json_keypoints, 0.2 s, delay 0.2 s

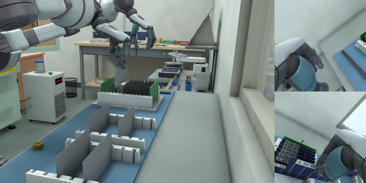R 737 42 182, 9 -6 -99, 92 -38 11, 0, tips 22 50 153, 25 66 155, 9 56 79. L 798 390 226, -1 0 -100, -97 26 1, 41, tips 22 -27 153, 30 -89 155, 6 -88 155. Base. Camera 885 -949 351, -8 96 -27, 100 9 2
{"right": {"points": [726.2, 49.1, 301.4, 727.6, 45.4, 181.1, 746.0, 37.9, 183.2], "thumb": [21.6, 50.1, 152.8], "index": [25.3, 65.8, 154.8], "middle": [9.0, 55.6, 78.6]}, "left": {"points": [799.0, 389.6, 345.6, 769.0, 397.9, 225.8, 827.7, 382.1, 225.5], "thumb": [21.7, -27.4, 153.2], "index": [29.8, -88.6, 154.8], "middle": [5.8, -88.5, 154.6]}, "base": [0.0, 0.0, 0.000]}

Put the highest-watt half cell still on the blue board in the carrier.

{"right": {"points": [735.1, 108.8, 281.6, 735.5, 98.8, 161.6, 754.4, 91.2, 164.1], "thumb": [22.5, 58.1, 149.7], "index": [26.9, 56.7, 151.7], "middle": [9.0, 55.7, 78.6]}, "left": {"points": [799.3, 389.9, 345.4, 769.2, 398.1, 225.5, 828.2, 382.2, 225.2], "thumb": [21.5, -26.7, 153.2], "index": [29.8, -88.6, 154.9], "middle": [5.8, -89.3, 154.6]}, "base": [0.2, 0.0, 0.000]}
